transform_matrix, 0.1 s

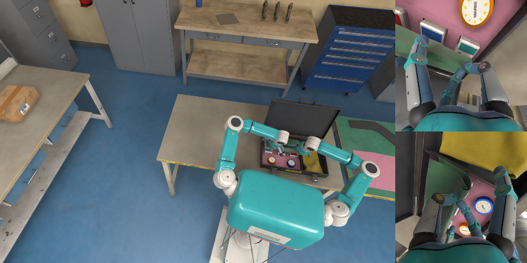R 480 -143 113, 34 3 -94, -91 26 -32, 0, tips 0 -13 123, 75 0 122, 0 -4 117, -76 0 122. L 473 25 109, 35 3 -94, -91 26 -33, 0, tips 0 13 122, 75 0 122, 0 2 118, -75 0 122. Base. Camera -424 270 1360, 55 17 -82, 31 -95 1
right matrix: -0.237 -0.908 0.344 0.480 -0.964 0.264 0.032 -0.143 -0.120 -0.324 -0.938 0.113; gripper: 0.000; thumb: 0.000 -0.013 0.123; index: 0.075 0.000 0.122; middle: 0.000 -0.004 0.117; ring: -0.076 0.000 0.122
left matrix: -0.230 -0.910 0.345 0.473 -0.966 0.257 0.034 0.025 -0.120 -0.326 -0.938 0.109; gripper: 0.000; thumb: 0.000 0.013 0.122; index: 0.075 0.000 0.122; middle: 0.000 0.002 0.118; ring: -0.075 0.000 0.122
base: 0.000 0.000 0.000

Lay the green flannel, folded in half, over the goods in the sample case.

right matrix: -0.238 -0.909 0.342 0.454 -0.964 0.264 0.032 -0.147 -0.119 -0.322 -0.939 0.092; thumb: 0.000 0.014 0.102; index: 0.076 0.000 0.122; middle: 0.000 -0.029 0.091
left matrix: -0.231 -0.910 0.343 0.447 -0.966 0.258 0.034 0.023 -0.120 -0.324 -0.939 0.091; thumb: 0.000 -0.014 0.102; middle: 0.000 0.030 0.089; ring: -0.076 0.000 0.122
